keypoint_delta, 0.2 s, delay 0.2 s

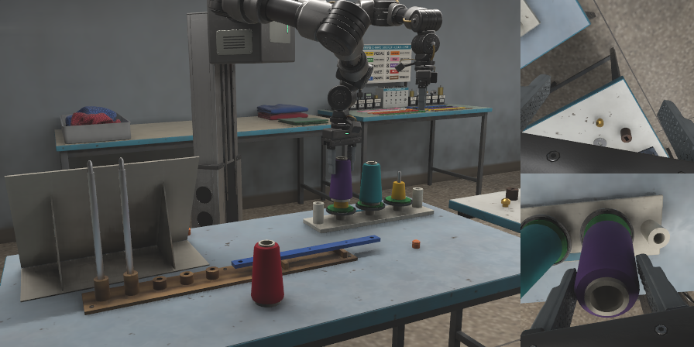R 233 312 1425, 0 100 0, -86 0 -51, 58. L 571 162 1763, 0 100 0, 35 0 94, 110. Camera 485, 0 22 98, 100 2 0

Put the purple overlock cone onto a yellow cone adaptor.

R500510500496500497506500503 L500500500500500500500500500
